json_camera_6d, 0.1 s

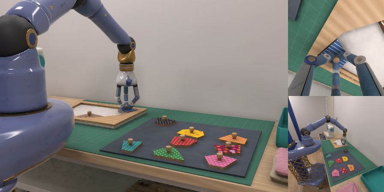R -71 42 1325, 0 98 20, -93 -8 36, 10, tips 0 -13 146, 12 7 146, -11 6 146. Base. Camera 346, -1 -98 -20
{"arm": {"position": [-0.071, 0.042, 1.325], "rotation": [-0.368, 0.188, -0.911, -0.930, -0.079, 0.359], "gripper": 0.010, "thumb": [0.000, -0.013, 0.146], "index": [0.012, 0.007, 0.146], "middle": [-0.011, 0.006, 0.146]}, "base": [0.000, 0.000, 0.000]}

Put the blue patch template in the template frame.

{"arm": {"position": [-0.070, 0.045, 1.326], "rotation": [-0.368, 0.189, -0.911, -0.930, -0.079, 0.359], "gripper": 0.000, "thumb": [0.000, 0.001, 0.138], "index": [-0.006, -0.004, 0.134], "middle": [0.008, -0.004, 0.134]}, "base": [0.000, 0.000, 0.000]}
